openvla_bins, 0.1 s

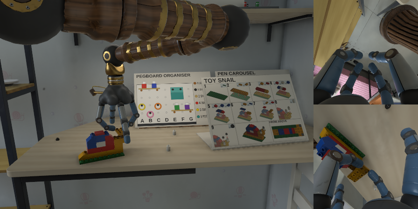R -149 98 882, 2 97 23, 92 -11 38, 25, tips 0 -22 162, 120 0 174, 0 23 162, -122 0 175. L -799 -77 759, 2 97 23, 99 2 -17, 30, tips 0 25 178, 25 0 178, 0 -25 178, -25 0 178. Camera 374, -2 -97 -23

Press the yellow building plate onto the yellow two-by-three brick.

128 128 128 128 128 128 14 128 128 128 128 128 128 128 128 128 128 128 128 128 128 128 128 128 128 39 128 128 128 128 128 128 128 128 128 128 128 128
